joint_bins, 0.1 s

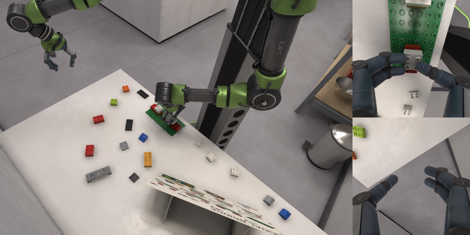R joints 0 51 24 -1 -115 -1, 646 -227 963, -1 0 -100, 100 1 -1, 46, tips 0 -33 146, 12 31 146, -12 31 146. L joints -30 -19 96 33 -100 55, 222 72 814, 0 0 -100, -90 -43 0, 15, tips 0 16 129, 12 -16 131, -12 -16 131. Torso joints 776. Base. Camera 488 618 1629, -28 -54 -80, -94 33 11

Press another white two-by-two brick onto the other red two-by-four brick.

128 128 128 128 128 128 94 128 128 128 128 128 128 128 128 128 128 128 126 128 129 127 0 128 128 128 128 128 128 128 128 128 128 128 128 128
